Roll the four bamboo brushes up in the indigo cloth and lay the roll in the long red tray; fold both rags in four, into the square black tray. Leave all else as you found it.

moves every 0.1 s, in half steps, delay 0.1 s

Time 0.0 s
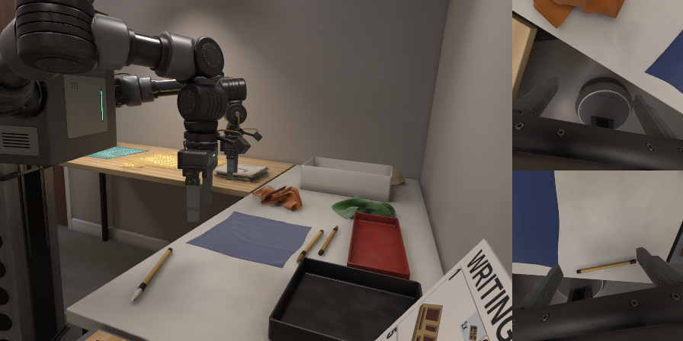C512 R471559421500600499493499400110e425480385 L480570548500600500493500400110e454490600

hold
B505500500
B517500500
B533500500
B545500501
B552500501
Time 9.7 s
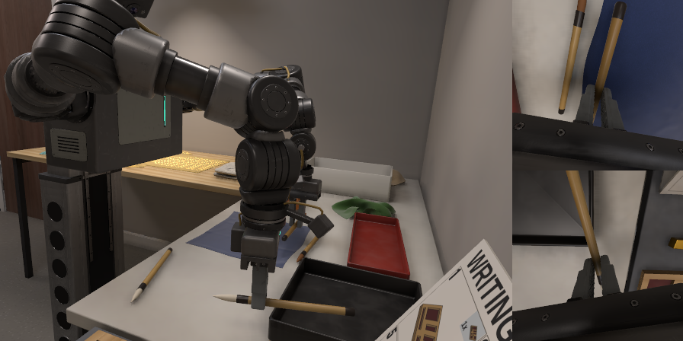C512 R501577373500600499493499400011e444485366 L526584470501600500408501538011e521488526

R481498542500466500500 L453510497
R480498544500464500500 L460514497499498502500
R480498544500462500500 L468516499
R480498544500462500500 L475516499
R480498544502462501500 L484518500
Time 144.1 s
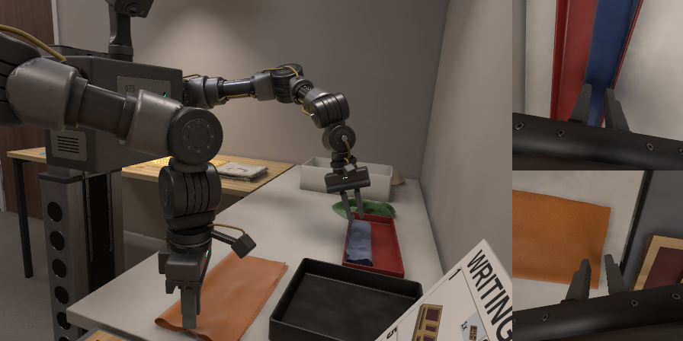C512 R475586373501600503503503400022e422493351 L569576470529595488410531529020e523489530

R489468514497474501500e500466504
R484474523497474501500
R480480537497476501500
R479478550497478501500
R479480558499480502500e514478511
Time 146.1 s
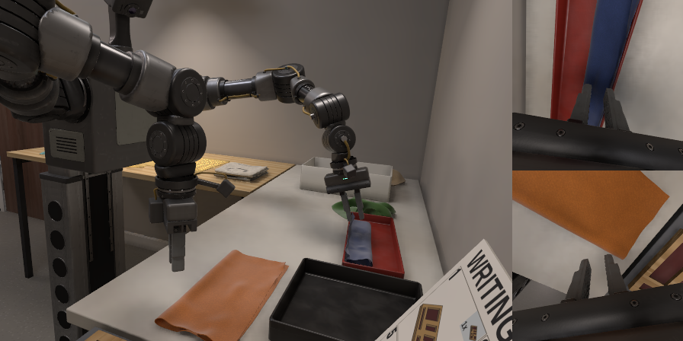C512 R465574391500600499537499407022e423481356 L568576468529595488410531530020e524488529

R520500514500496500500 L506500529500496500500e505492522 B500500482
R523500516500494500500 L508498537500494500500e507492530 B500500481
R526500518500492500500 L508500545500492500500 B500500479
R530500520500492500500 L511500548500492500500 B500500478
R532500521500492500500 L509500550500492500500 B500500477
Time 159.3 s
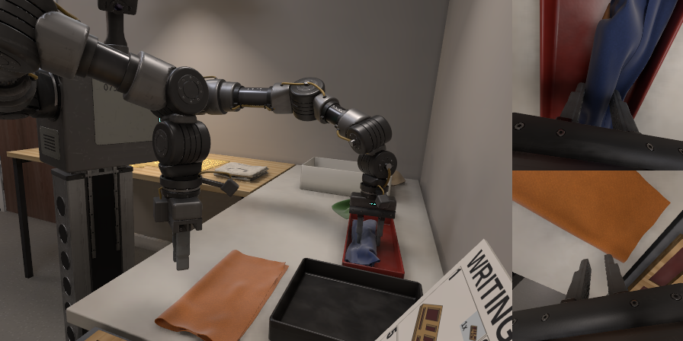C512 R467574393500600499539499408022e418480369 L577591465502600500405502531036e536500508

hold
hold
hold
hold
hold
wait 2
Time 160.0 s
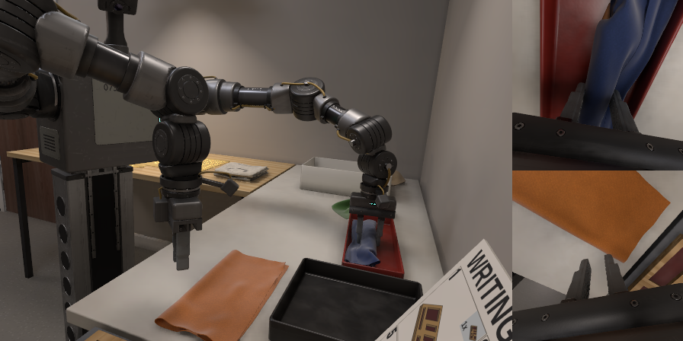C512 R467574393500600499539499408022e418480369 L577591465502600500405502531036e536500508

hold
hold
hold
hold
hold
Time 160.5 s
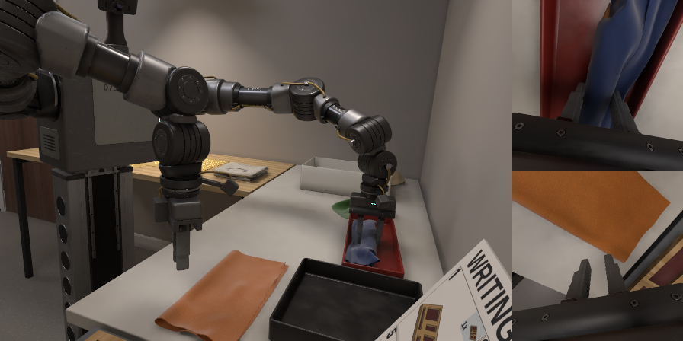C512 R467574393500600499539499408022e418480369 L577591465502600500405502531036e536500508

hold
hold
hold
hold
hold
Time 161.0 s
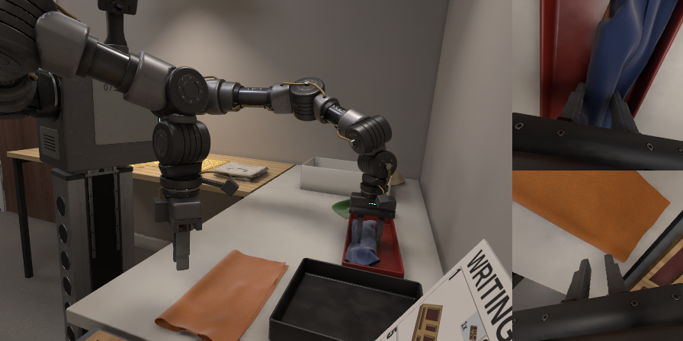C512 R467574393500600499539499408022e418480369 L577591465502600500405502531036e536500508

hold
hold
hold
hold
hold
hold
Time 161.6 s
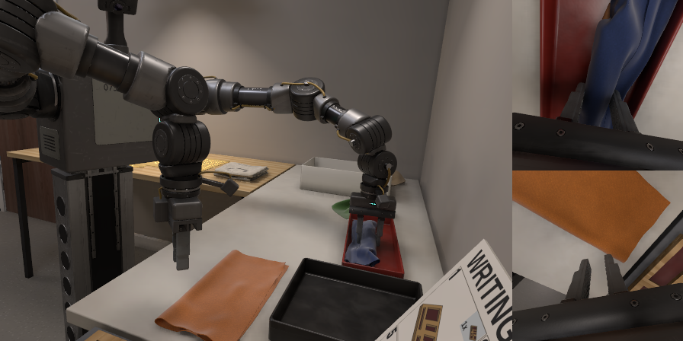C512 R467574393500600499539499408022e418480369 L577591465502600500405502531036e536500508

hold
hold
hold
hold
hold
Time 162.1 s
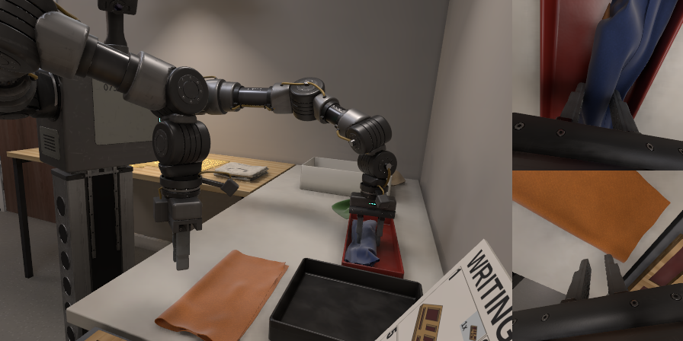C512 R467574393500600499539499408022e418480369 L577591465502600500405502531036e536500508

hold
hold
hold
hold
hold
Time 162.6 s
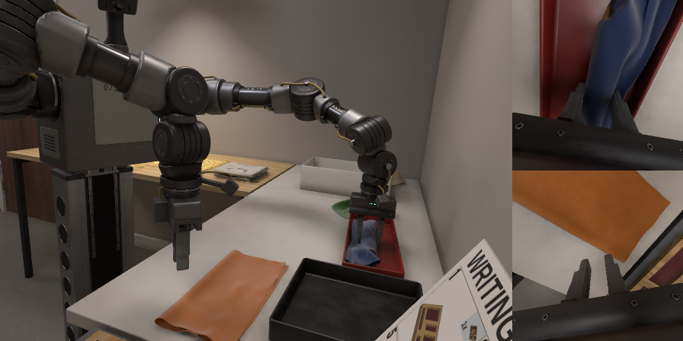C512 R467574393500600499539499408022e418480369 L577591465502600500405502531036e536500508

hold
hold
hold
hold
hold
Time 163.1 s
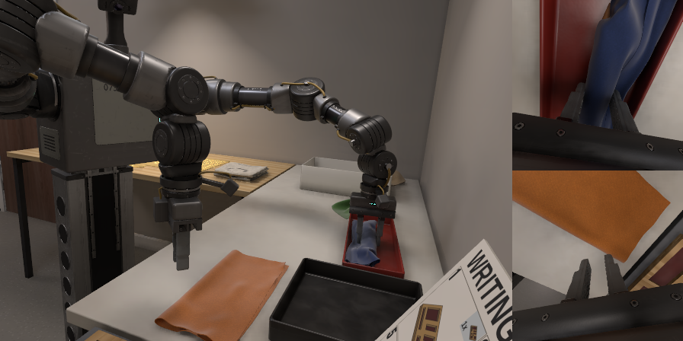C512 R467574393500600499539499408022e418480369 L577591465502600500405502531036e536500508

hold
hold
hold
L500494500500500500507
L499484497
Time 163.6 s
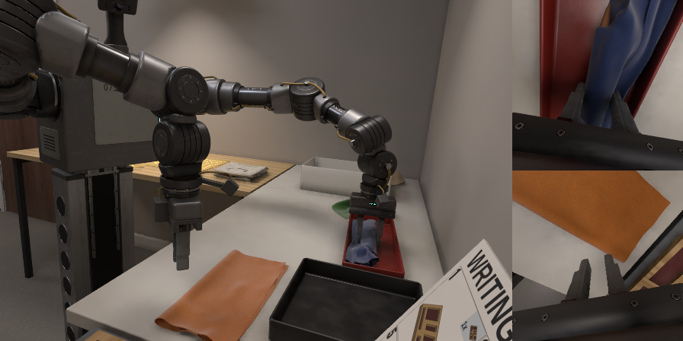C512 R467574393500600499539499408022e418480369 L577591465502600500405502531036e536499508

L499474497
L497468498500502500500
L493464500
L490464501
L485464502
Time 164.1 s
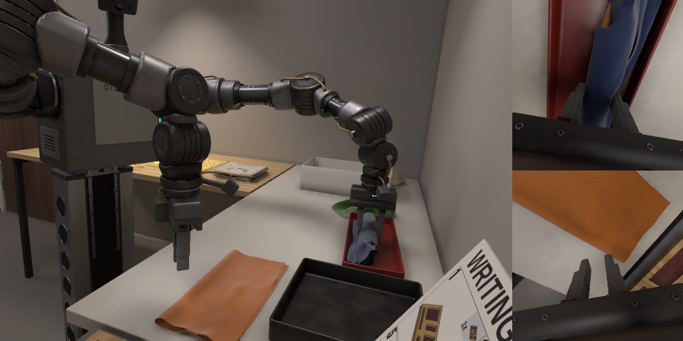C512 R467574392500600499539499408022e418480369 L576584464503600500405502531036e536494510

L480462502501502503500
L476462504501502503497
L474464505500502500500
L473474507500502500500
L470482507500502500497
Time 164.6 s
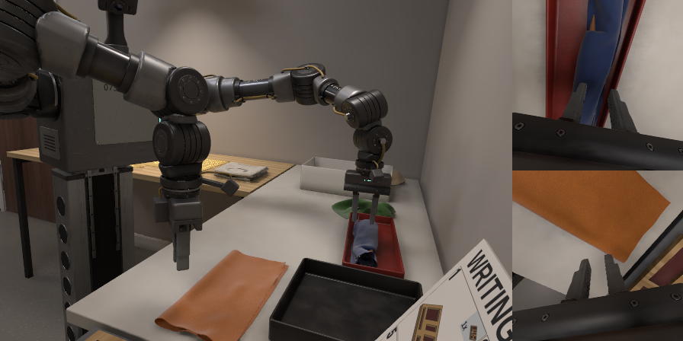C512 R467574392500600499539499408022e418480369 L570575465502600500406502533030e537487516

L463492511502502501500
L457498514501502503497
L444500520
L432500524500502500497
L416500531500502500500e505486545
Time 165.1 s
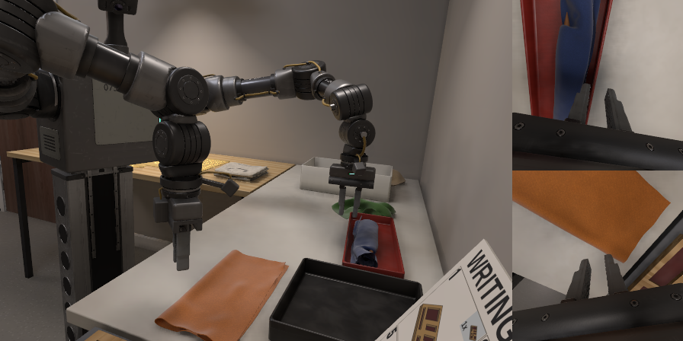C512 R467574392500600499539499408022e418480369 L558573469501600500406501534020e539485526

L408502533499502502497e501478540
L399506535501502503500e502486536
L396508537501502503497e503498530
L392506540e501498522
L391502542501502503497
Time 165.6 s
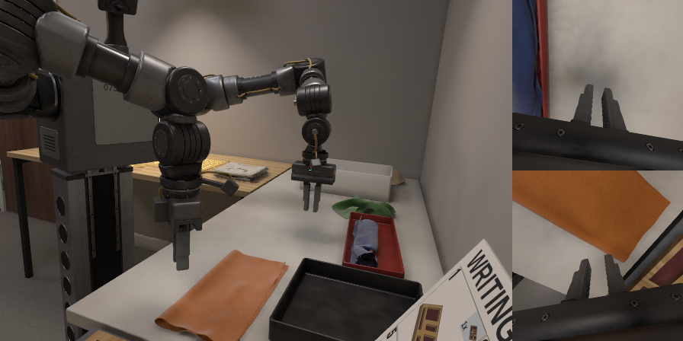C512 R467574392500600499539499408022e418480369 L533574478501600500407501536015e540482535

L392502540
L397502539502502501497
L400502538
L409500534501500503497
L433500525501500503500e495490474
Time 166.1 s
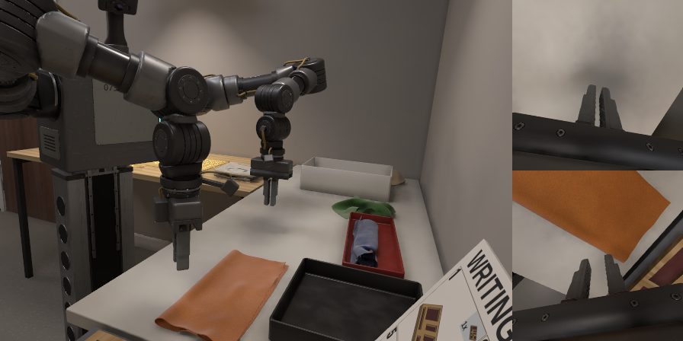C512 R467574392500600499539499408022e418480369 L506575488502600500407502537001e539482532

L456502518e490476473
L468502511502502501500e481450465
L473502507501504503500e455400447
L485498505502502501500e439380442
L498494503500498500500e456422469
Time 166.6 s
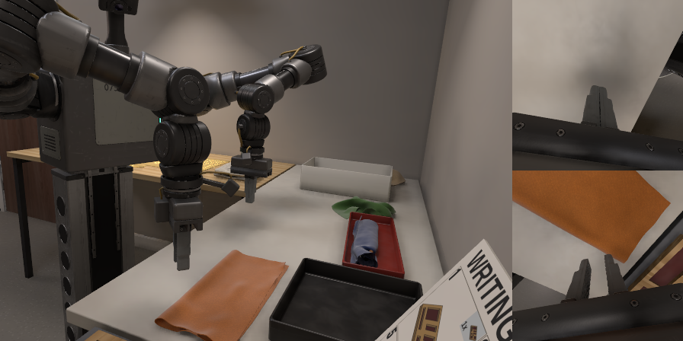C512 R468574393500600499539499408022e418480369 L496575492500600500408500539000e531464520

hold
hold
L503502502
L507500497500500500507
L521500489e514514520
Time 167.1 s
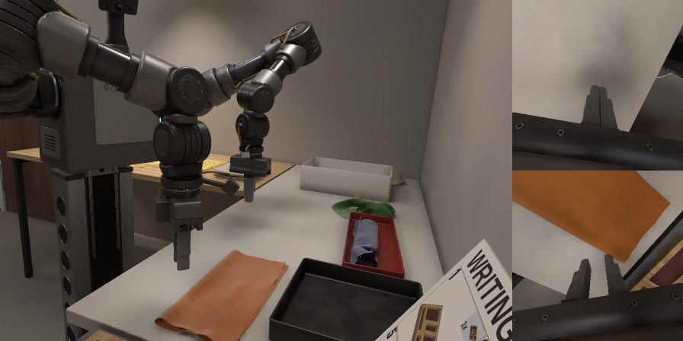C512 R468574393500600499539499408022e418480369 L496575493500600500407500538000e529460520

L540498484500500500506e523528539
L555498482500498500500e529540548
L565498478500498500503e528544547
L568500476e526548542
L572500473499498497503e520544533
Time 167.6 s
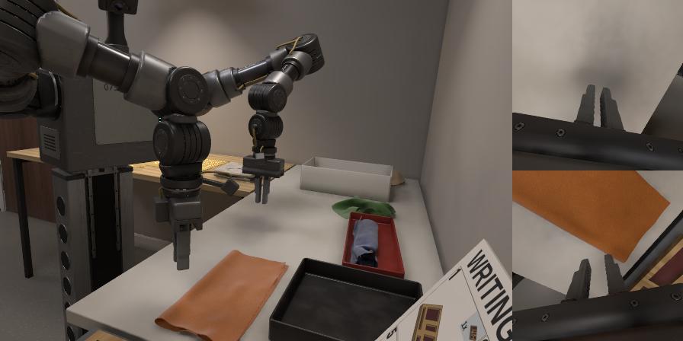C512 R468574393500600499539499408022e418480369 L509574488500600500407500537009e536470531

L576498471
L578498472501498498503
L586500470501498498500e510526503
L589504469498498499503
L589504469498498499500
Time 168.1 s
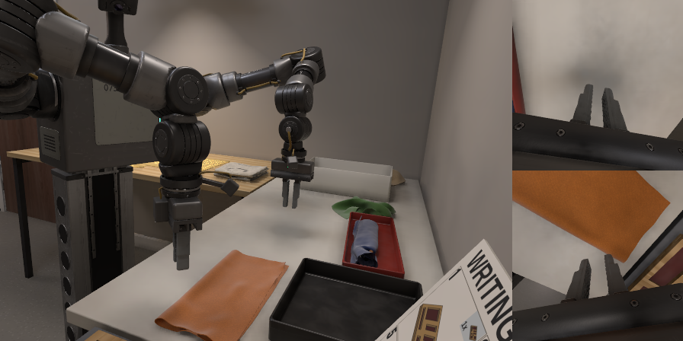C512 R467574392500600499539499408022e417480369 L530574480501600501406500535019e538477534

L588502467499498497503
L586504466499496497500
L584504469499498497503
L586506470499498497500
L580508471498498499503e498526457
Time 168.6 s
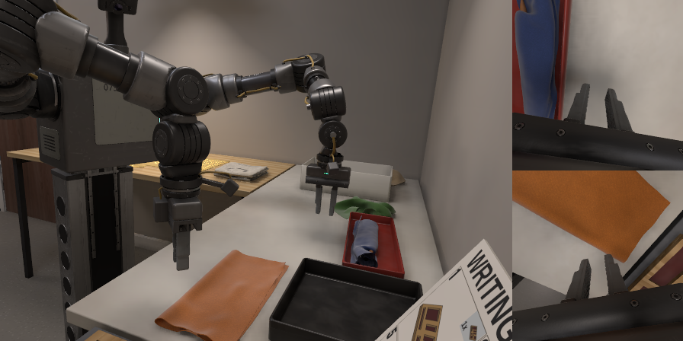C512 R467574392500600499539499408022e418480369 L552575472501600500406501533024e538481526

L572508473e496526456
L566508476501498498503
L557508479
L551510482499498497503
L542510485
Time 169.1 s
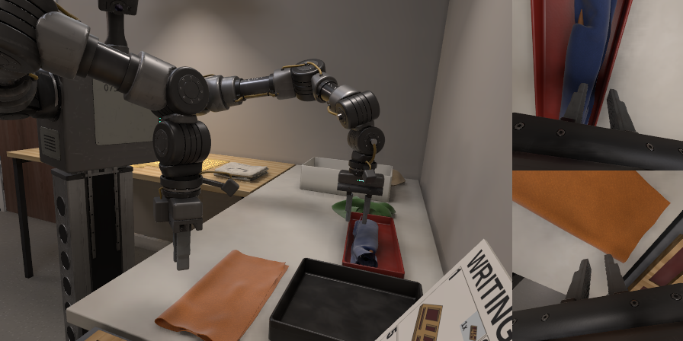C512 R467574392500600499539499408022e417480369 L570578466501600500405501532033e536487513

L530512490e496532472
L513516494e499528486
L502520497
L501522498
L500520500
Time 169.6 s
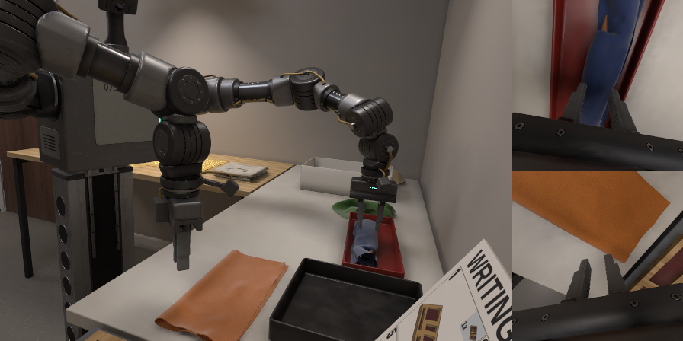C512 R467574392500600499539499408022e418480369 L575582464502600500405502531033e536493509

L500518500
L500512500
L500506500
hold
hold
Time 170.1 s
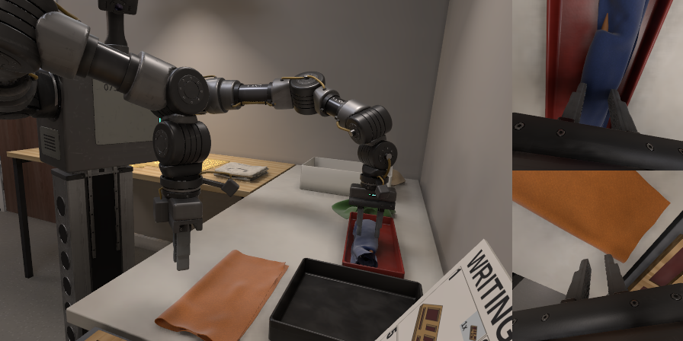C512 R467574392500600499539499408022e418480369 L575585464502600500405502531033e536495509

hold
L498504499
L498508499
L500510500
L501510503
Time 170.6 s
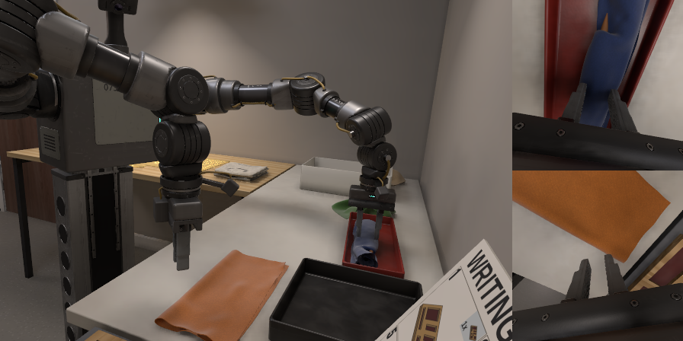C512 R467574392500600499539499408022e418480369 L575587464502600500405502531033e536496509

L499510502
L500508500
hold
hold
hold
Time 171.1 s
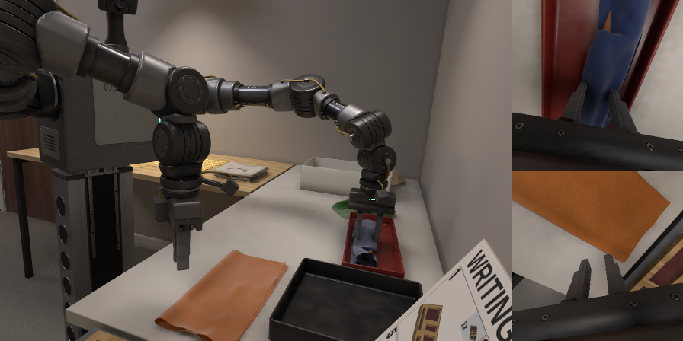C512 R467574392500600499539499408022e418480369 L575588464502600500405502531033e536497509

L499500502500500500496
hold
L500500500
hold
L498500499500500500495
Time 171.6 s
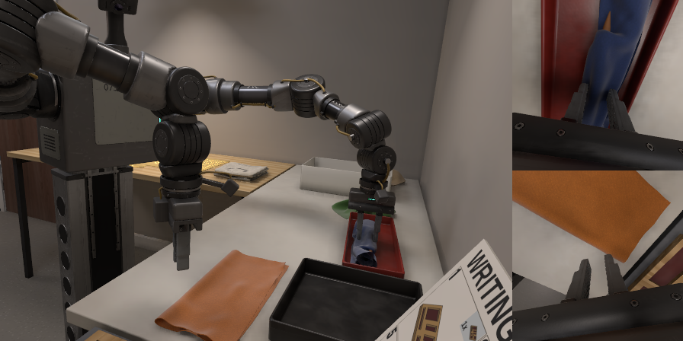C512 R467574393500600499539499408022e418480369 L575588464502600500405502531029e536497509

hold
hold
hold
hold
hold
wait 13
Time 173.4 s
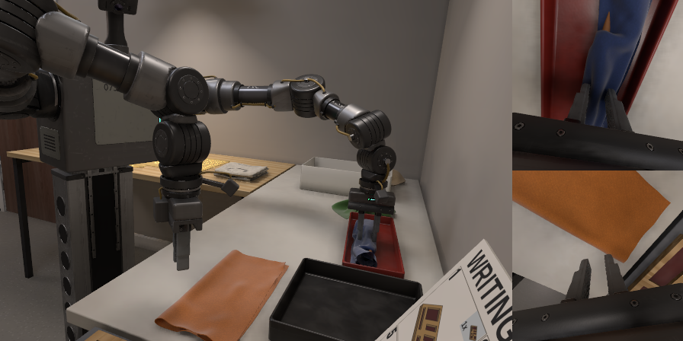C512 R467574393500600499539499408022e418480369 L575588464502600500405502531024e536497509

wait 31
L500500500500500500495
hold
hold
hold
L500500500500500500495
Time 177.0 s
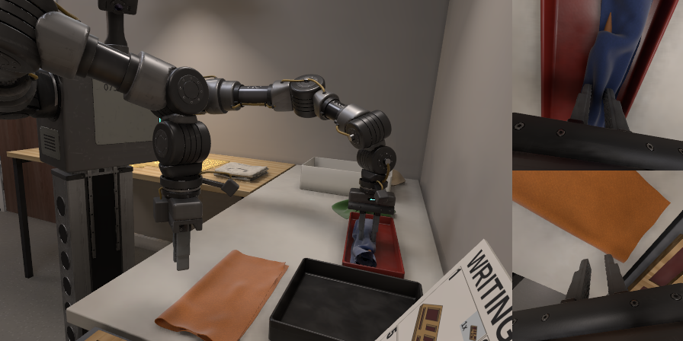C512 R467574392500600499539499408022e418480369 L575588464502600500405502531019e536497509

hold
hold
hold
L499500502500500500495
hold
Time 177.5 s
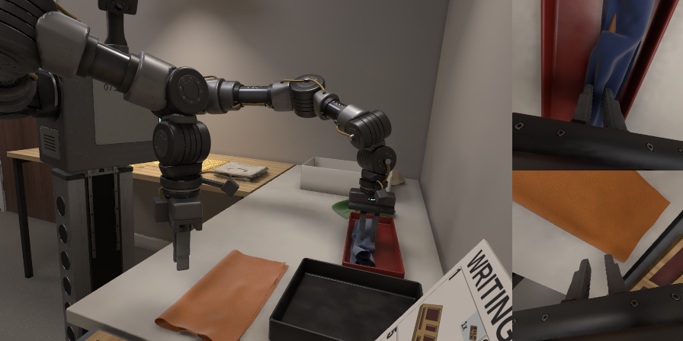C512 R467574392500600499539499408022e418480369 L575588464502600500405502531014e536497509

L500500500
hold
L500500500500500500493
hold
hold
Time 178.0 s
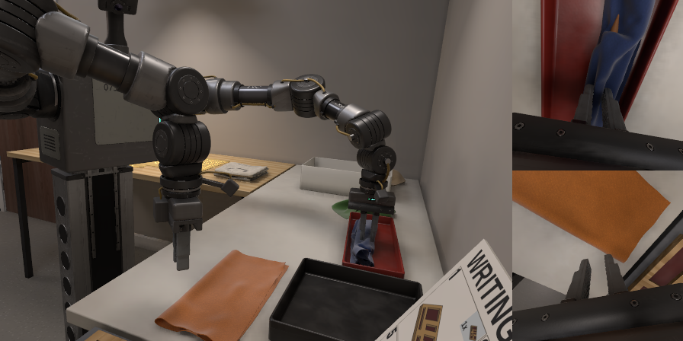C512 R467574393500600499539499408022e418480369 L575588464502600500405502531014e536497509

hold
hold
hold
hold
hold
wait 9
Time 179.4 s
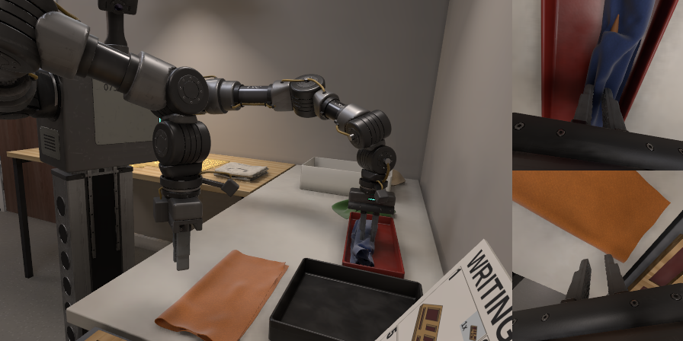C512 R467574392500600499539499408022e418480369 L575588464502600500405502531014e536497509

L500494500
L500488500
L498482499
L497480501
L497478501
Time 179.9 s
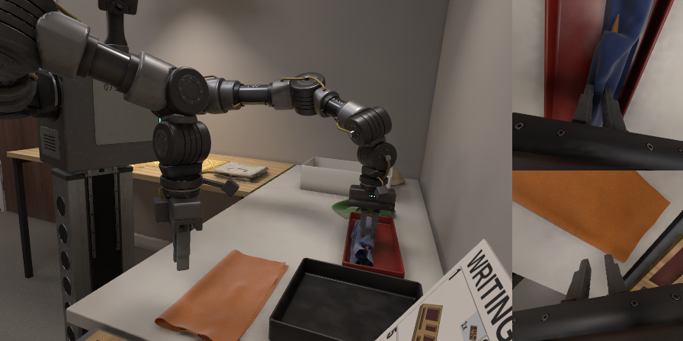C512 R467574392500600499539499408022e418480369 L575585464502600500405502531014e536495509

L497476501
L498474499
L500474500
L500474500
L500474500
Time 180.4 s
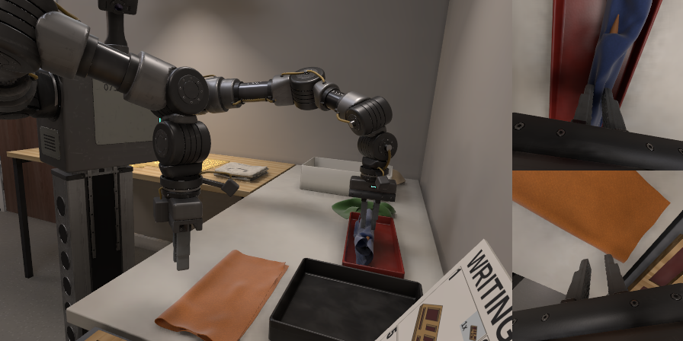C512 R467574392500600499539499408022e418480369 L575579464502600500405502531014e536491510

L499476502
L499482502
L498486499
L498488499
L498492499
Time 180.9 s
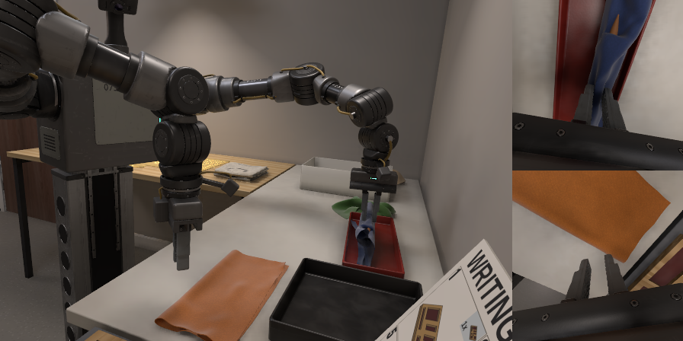C512 R467574392500600499539499408022e418480369 L575574464502600500405502531014e536488511

hold
hold
L499494502
L496488502
L495482501
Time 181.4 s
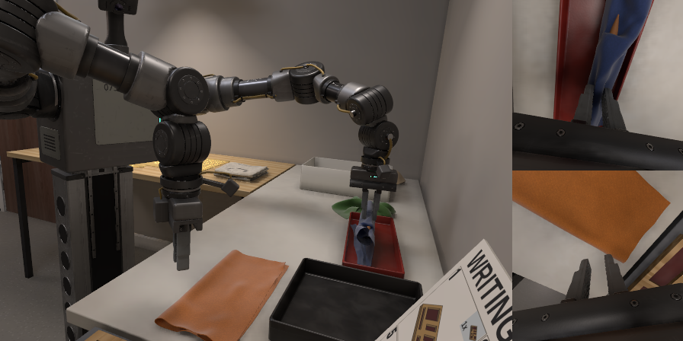C512 R467574392500600499539499408022e418480369 L575573464502600500405502531014e536487511

L495480501
L495478501
L493478503
L495480504
L496482502
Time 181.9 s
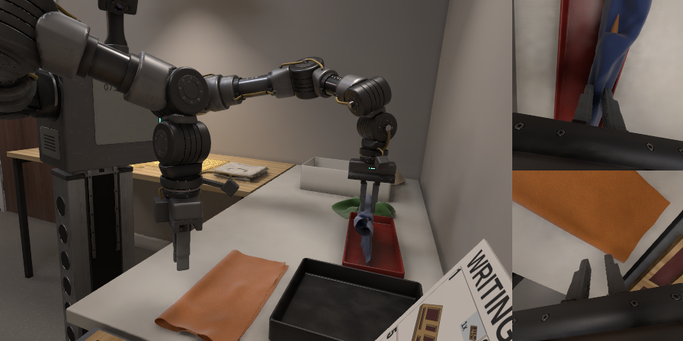C512 R467574392500600499539499408022e418480369 L573568465502600500405502531014e536484513

L495484501
L497486501
hold
hold
hold
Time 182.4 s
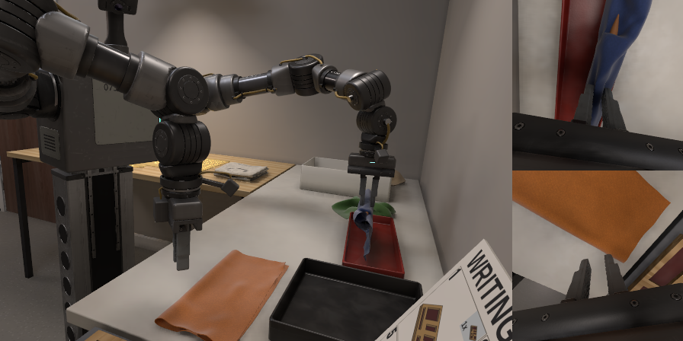C512 R467574393500600499539499408022e418480369 L573565465502600500405502531014e535482514

hold
hold
hold
hold
hold
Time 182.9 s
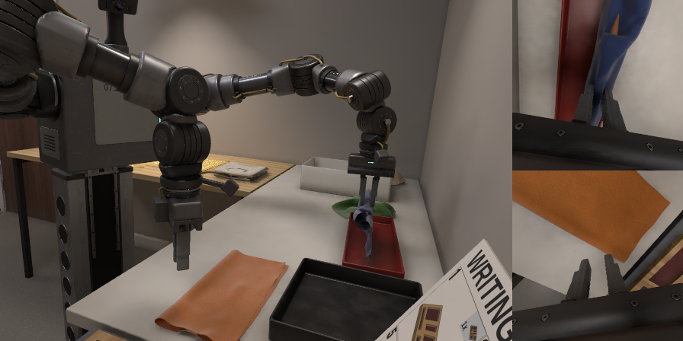C512 R467574392500600499539499408022e418480369 L573565465502600500405502531014e535482514

hold
L486500503e501490510
L473500507
L461500511500502500500
L458498515
L453500516
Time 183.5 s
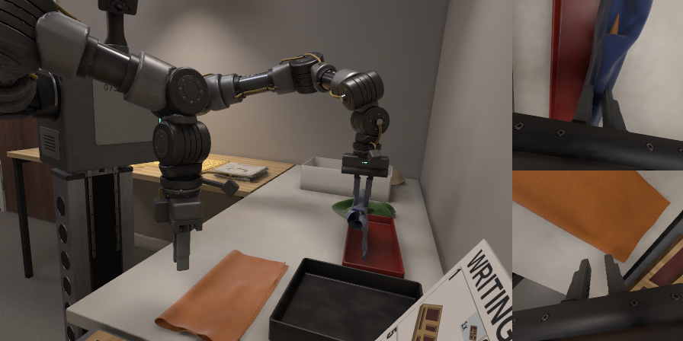C512 R467574392500600499539499408022e417480369 L567565466502600500405502532014e537480520

L450500517499502502500
L446500516
L446498516502504501500
L446500516e499484521
L447500515e496476519
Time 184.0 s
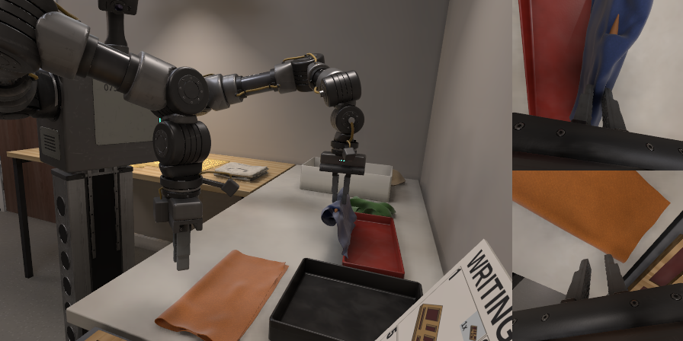C512 R467574393500600499539499408022e418480369 L553565471502600500406502534014e538478528

L447502515499502502500e498482520
L447504515
L447508517501502503500
L449512518501504503500
L449514518
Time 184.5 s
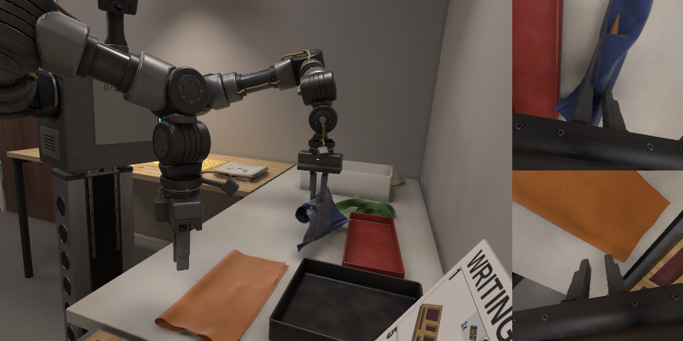C512 R467574393500600499539499408022e418480369 L539567475501600500407501536014e538477533

L447516517
L450518517500502500500
L453520516
L459520513e500506496
L465520512
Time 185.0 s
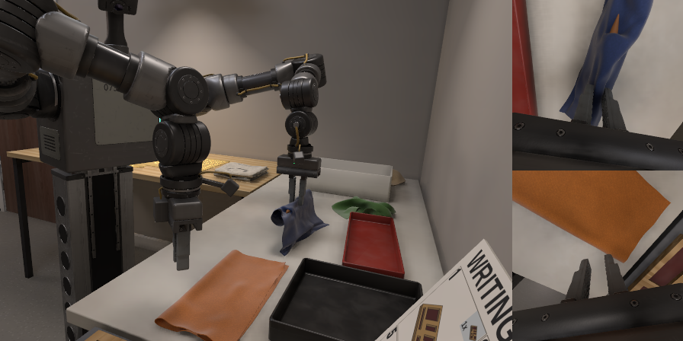C512 R467574393500600499539499408022e418480369 L527572479501600500407501537014e539479534

L468520511
L472520511
L474522512502502501500
L478522510
L481524508
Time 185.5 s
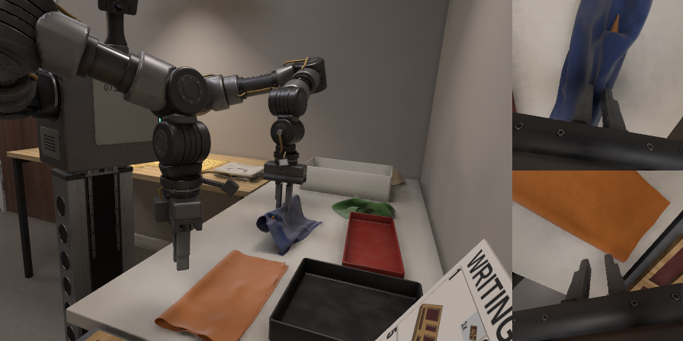C512 R467574393500600499539499408022e417480369 L519578482501600500408501538014e540483533

L487524506
L492522505
L496520502
L497520501
L497522501
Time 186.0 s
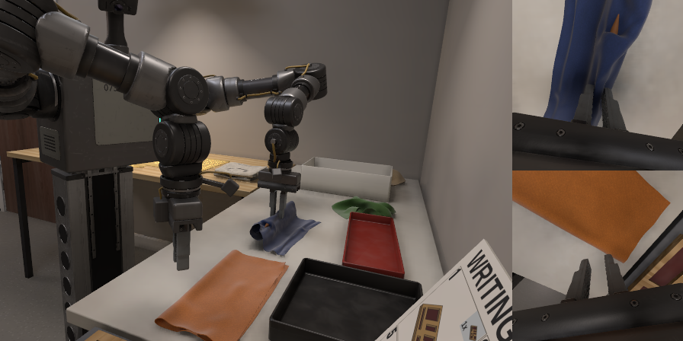C512 R467574393500600499539499408022e417480369 L516584483501600500408500538014e540487532

L497522501
L500518500
L500514500
L497510501
hold
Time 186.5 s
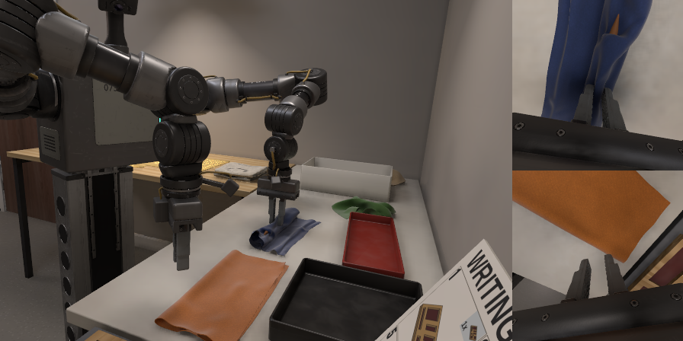C512 R467574393500600499539499408022e417480369 L516588483501600500408500538014e541491531

hold
L500500500
hold
hold
hold
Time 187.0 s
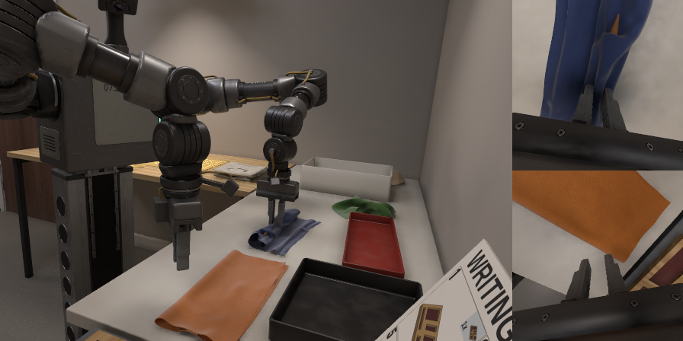C512 R467574393500600499539499408022e417480369 L516589483501600500408501538014e541491531

L500500500499500502515
hold
L500500500500498500516
hold
L500498500
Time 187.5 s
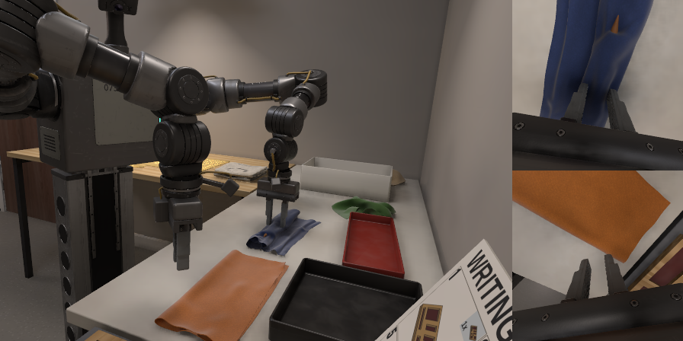C512 R467574393500600499539499408022e417480369 L516589483500600500407500538030e541491531

L502490501
L503482502
L506472501
L509464501
L512464500
